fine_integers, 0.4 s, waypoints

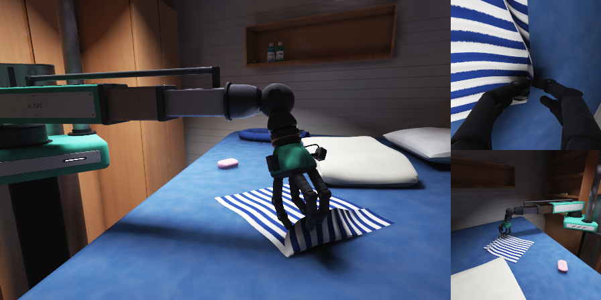R 683 472 51, 40 -5 -91, 91 -12 40, 1, tips 18 0 142, 18 17 143, -18 33 147, -18 -33 147. Camera 1011 84 298, -82 53 -21, 54 84 -2
68298,47223,5137,21054,18483,3899,84,1843,-7,14218,1842,1677,14256,-1842,3282,14674,-1842,-3290,14684

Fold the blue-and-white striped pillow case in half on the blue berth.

68669,47198,5126,21044,18474,3910,53,1843,707,13787,1842,1065,14066,-1842,3312,14679,-1842,-3322,14689
